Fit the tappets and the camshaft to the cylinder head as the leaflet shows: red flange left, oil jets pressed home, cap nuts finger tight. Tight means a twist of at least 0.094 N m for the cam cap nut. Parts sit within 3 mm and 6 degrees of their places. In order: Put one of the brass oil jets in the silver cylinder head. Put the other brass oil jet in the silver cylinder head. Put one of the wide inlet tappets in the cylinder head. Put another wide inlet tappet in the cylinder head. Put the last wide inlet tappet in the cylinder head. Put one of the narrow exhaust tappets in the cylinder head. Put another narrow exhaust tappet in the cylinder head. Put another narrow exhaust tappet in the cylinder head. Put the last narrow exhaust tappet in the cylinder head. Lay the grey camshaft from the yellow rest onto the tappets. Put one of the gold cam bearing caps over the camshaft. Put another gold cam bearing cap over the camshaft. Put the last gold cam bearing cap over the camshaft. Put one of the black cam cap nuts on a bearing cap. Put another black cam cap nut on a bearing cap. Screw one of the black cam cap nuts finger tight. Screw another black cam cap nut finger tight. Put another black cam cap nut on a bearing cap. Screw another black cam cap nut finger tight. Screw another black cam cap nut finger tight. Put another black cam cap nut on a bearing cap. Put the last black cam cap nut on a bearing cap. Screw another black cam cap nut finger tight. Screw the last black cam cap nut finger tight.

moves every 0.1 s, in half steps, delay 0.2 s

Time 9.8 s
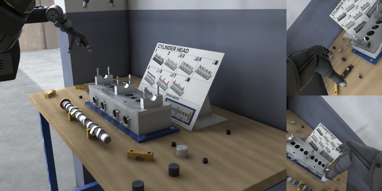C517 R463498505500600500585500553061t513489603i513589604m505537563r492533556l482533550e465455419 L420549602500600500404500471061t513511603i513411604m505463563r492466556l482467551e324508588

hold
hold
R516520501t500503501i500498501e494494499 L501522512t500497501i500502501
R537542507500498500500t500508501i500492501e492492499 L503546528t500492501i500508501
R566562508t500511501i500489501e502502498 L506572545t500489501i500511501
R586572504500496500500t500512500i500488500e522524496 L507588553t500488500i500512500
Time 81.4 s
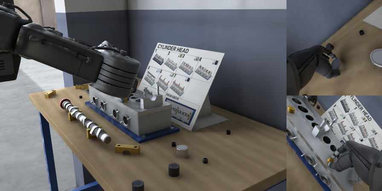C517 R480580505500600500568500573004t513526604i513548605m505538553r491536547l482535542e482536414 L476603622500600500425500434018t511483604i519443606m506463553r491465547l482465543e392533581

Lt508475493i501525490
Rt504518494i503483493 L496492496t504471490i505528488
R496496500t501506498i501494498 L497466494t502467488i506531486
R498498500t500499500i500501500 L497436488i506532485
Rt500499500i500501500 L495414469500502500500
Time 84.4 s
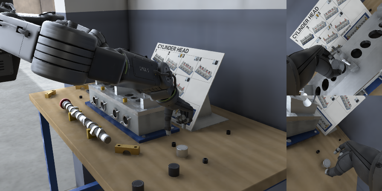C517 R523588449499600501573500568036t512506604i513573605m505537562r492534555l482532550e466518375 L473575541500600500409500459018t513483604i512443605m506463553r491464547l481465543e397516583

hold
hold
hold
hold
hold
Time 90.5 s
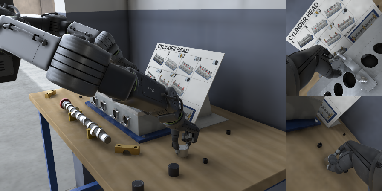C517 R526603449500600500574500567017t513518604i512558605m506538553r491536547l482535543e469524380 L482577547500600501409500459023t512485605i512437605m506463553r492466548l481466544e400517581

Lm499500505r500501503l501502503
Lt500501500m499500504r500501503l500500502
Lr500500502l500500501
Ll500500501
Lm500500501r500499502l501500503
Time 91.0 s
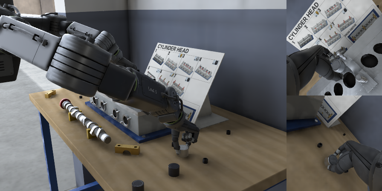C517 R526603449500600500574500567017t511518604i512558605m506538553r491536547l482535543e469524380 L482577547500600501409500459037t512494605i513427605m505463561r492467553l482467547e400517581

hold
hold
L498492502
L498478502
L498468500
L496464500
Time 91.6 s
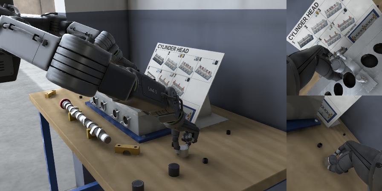C517 R526603449500600500574500567017t511518604i512558605m506538553r491536547l482535543e469524380 L482577547500600501409500459037t512494605i513427605m505463562r492466556l482467550e400517581

Rt505533487 L496470500
hold
hold
hold
L498510502
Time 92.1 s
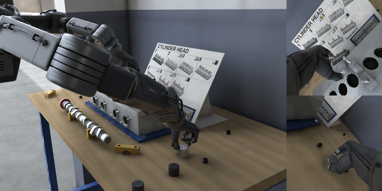C517 R526603449500600500574500567017t511518604i512558605m506538553r491536547l482535543e469524380 L482571547500600501409500459037t512494605i513427605m505463562r492466556l482467550e399514581

L500522502
L500530502
L498528502t501498500i500503500
L498524500t501496500i500505500
L496520500
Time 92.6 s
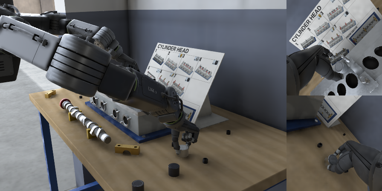C517 R526603449500600500574500567017t511518604i512558605m506538553r491536547l482535543e469524380 L482574547500600501409500459037t512494605i513427605m505463562r492466556l482467550e399516581

L498512500t500496500i500505500
Lt500496500i500505500
Lt500496500i500505500
Lt500496500i500505500
Lt500496500i500505500
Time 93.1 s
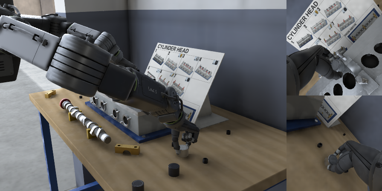C517 R526603449500600500574500567017t511518604i512558605m506538553r491536547l482535543e469524380 L483578547500600501409500459028t513489605i513434605m505463562r492466556l482467550e400518581

Lt500496500i500505500
Lt500495500i500505500
L496496502t499500500i500501500
L496486502t500488498i501513497m500500499r500500499l500500499e504488498
Rt506533487 L494478499t502475493i503525491m500500497r500500497l500500498e500482502
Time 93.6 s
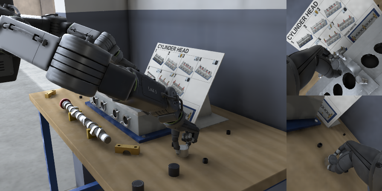C517 R526603449500600500574500567017t511518604i512558605m506538553r491536547l482535543e469524380 L483578547500600501409500459020t513485605i513440606m505463562r492466556l482467550e400518581

L488478495t504466487i505532485
L479484488m500500497l500500498
L470492481498500500500t503465487i506532485m500500497r500500498l500500498
L462496479t503466487r500500498
L460498478m500500497r500500498l500500498
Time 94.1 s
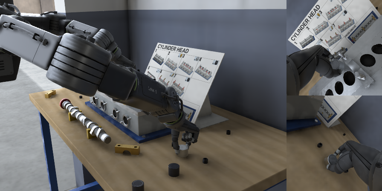C517 R526603449500600500574500567017t514518604i512558605m506538553r491536547l482535543e469524380 L480575546500600501409500459017t513482604i513442605m505463559r492466553l482467548e399516581

L462498479
L475498486m500500498r499500498l500499498
Rt502533487i506469487 Lm500500498r499500498
hold
Lm500499498r500499498l500499498
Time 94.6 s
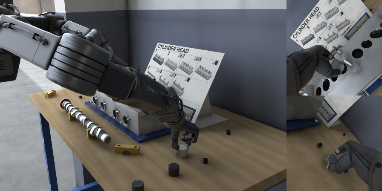C517 R526603449500600500574500567017t514518604i512558605m506538553r491536547l482535543e469524380 L473575541500600500409500459017t512482605i513442605m505463555r492466550l482466545e396516583

hold
L496500500
L496508500
L494516499
L496518500t504466486r500499499
L496518500
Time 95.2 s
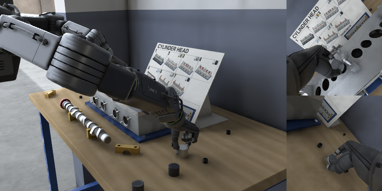C517 R526603449500600500574500567017t513518604i512559605m506538553r491536547l482535543e469524380 L473575541500600500409500459018t512482605i513442605m505462553r492465547l482465543e396517583

L496516502
L496516502t503474491i504526490
L498510502t501491498i501509498e502502498
L498508500t500501500i501499500e504496498
Li501499500e502500498
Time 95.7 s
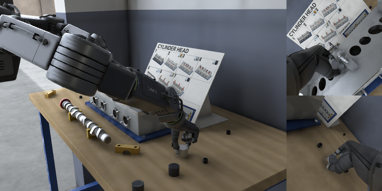C517 R526603449500600500574500567017t513518604i512559605m506538553r491536547l482535543e469524380 L473579541500600500409500459018t512482604i512442605m505462553r492464547l482465543e396519583

Lt500501500i501498500
Rt502533487i506468486 Lt500501500i500498500
Lt500505500i500495500m500500501r500500501l500500501
Lt500506500i500493500m500501505r500501503
Lt500504500i500496500m500500505r500501506l500502504
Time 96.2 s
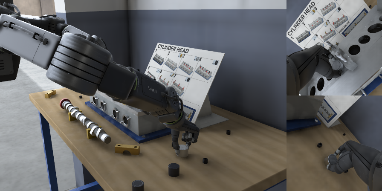C517 R526603449500600500574500567017t513518604i512559605m506538553r491536547l482535543e469523380 L473581541500600500409500459022t513485604i513439605m505462553r492464547l482465543e397519582

Lt500501500m500500505r500501505l501503504
R496494500 L498496502t500499500m500500505r500500502l501501504
R494470501 L498478502r500500502l500500503
R486442503 L499462510t500502500i499497500m500501503
R463422509 L503458532t500505500i499494500
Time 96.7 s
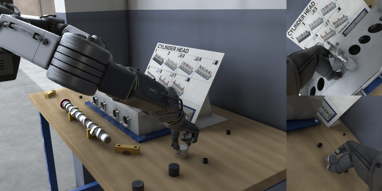C517 R526603449500600500574500567017t512518604i513559605m506538553r491536547l482535543e469523380 L473581541500600500409500459029t512490604i513433605m505463559r492466552l482467547e397519582

R438416515 L507468561500502500500i500495500r500500502l500500501e472474520
R417422527500502500500 L512482591500504498500e466480521
R404434540 L514496612500506498500l501500501e460486523
R401448553 L513504622500506500500
R402456566 L511510625500506500500
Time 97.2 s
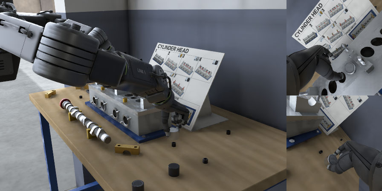C517 R516588451501600500574500567017t512518604i513559605m506538553r491536547l482535543e465518374 L475574551500600500408500460035t512494604i513428605m505464562r492466555l482467550e392515585

R405460576500502502500 L505514625500506500500
R410464584e542520550 L501518625500506498500
R417468593e554526571 L493520624500504498500
R427472600e560530590 L489520624500504498500
R436474607500500500500 L479524621500506498500
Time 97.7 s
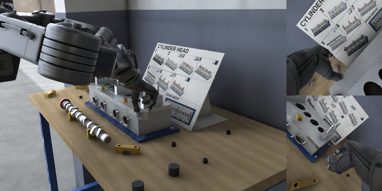C517 R495578466500600500575500566017t512518604i513559605m506538553r491536547l482535543e468519377 L478576579499600499406499465036t512494604i513428605m505464562r492466555l482467550e384515589

R446476612500502500500e561526624 L473526618502506498500
R453478616e560502636 L462534611502504498500
R465480619e553474643 L455540598502504500500
R477486620e541456644 L458546571
R489490622500502500500e530440641 L468542541
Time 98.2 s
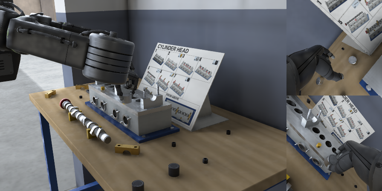C517 R482572491500600500576500565017t512518604i513559605m506538553r491536547l482535543e482524402 L473582606500600499405500469036t512494604i513428605m505464562r492466555l482467550e379517591

R503498619e514438638 L482528517
R516504612e503438623 L492514503
R520516586e496454594
R519522558e492484564
R512516527e495500530
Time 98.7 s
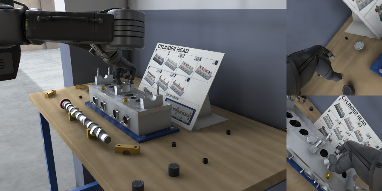C517 R480571519500600499577501564017t512518604i513559605m506538553r491536547l482535543e488512434 L467591617500600500405500470036t512494604i513428605m505464562r492466555l482467550e377521591

R507508509t505533487e499502508
R502502498
hold
hold
hold
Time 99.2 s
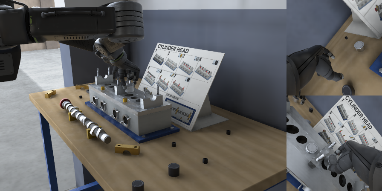C517 R483575527500600499577501564017t512518604i513559605m506538553r491536547l482535543e487509442 L467591617500600500405500470036t512494604i513428605m505464562r492466555l482467550e377522591

hold
R500500496 L499496494
R501500494 L501496492
hold
hold
hold
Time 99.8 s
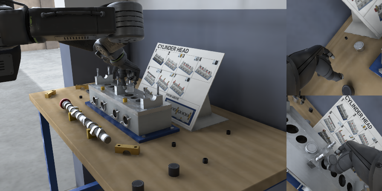C517 R483575526500600499577501564017t512518604i513559605m506538553r491536547l482535543e487510441 L467591616500600500405500470036t512494604i513428605m505464562r492466555l482467550e377522591

R497506494
R493512491502500498500
R493516493
R496516496
R498518496
R500516498t503526491i504476491
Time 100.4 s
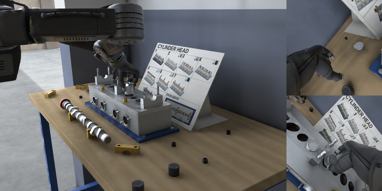C517 R482577526500600500577500564017t512518604i513559605m506538553r491536547l482535543e487511441 L467591616500600500405500470036t512494604i513428605m505464562r492466555l482467550e377522591

R498512498t501509498i501491498
R498506498t500499500i499500500
Rt500499500i499501500
Rt500499500i500501500
Rt500498500i500502500
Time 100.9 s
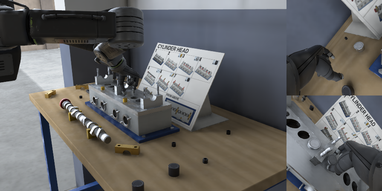C517 R482580526500600500577500564019t512517604i513560605m506538553r491536547l482535543e487513441 L467591616500600500405500470036t512494604i513428605m505464562r492466555l482467550e377522591

Rt500494500i500505500m500500501r500499501l500500501
Rt500494500i500507500m500499505r500500503l500499503
Rt500496500i500505500m500498506r500498505l500499502
Rt500499500i500501500m500499506r500499503l501499504
R498494496t501501500m500500505r500498503
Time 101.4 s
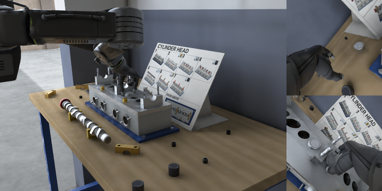C517 R482580526500600500577500564027t512511604i513566605m506537554r491536548l481534544e487513441 L467591616500600500405500470036t512494604i513428605m505464562r492466555l482467550e377522591

R498470498r500499503l500500502
R498440500t500498500i500503500l500500501
R499410508t500495500i500506500l500500501e500450500
R498398520500498500500i500505500r500500501e497442510
R496412544500496500500r500500501l500500501e491450535
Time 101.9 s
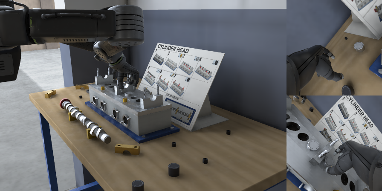C517 R482576526501600500577499564028t513511604i513568605m506536562r491533554l482534548e487511441 L467591616500600500405500470036t512494604i513428605m505464562r492466555l482467550e377522591

R494440568500494502500
R496474594500490500500
R494502612500488500500
R493524620502488500500 L498498498
R492538616502488500500e455536602
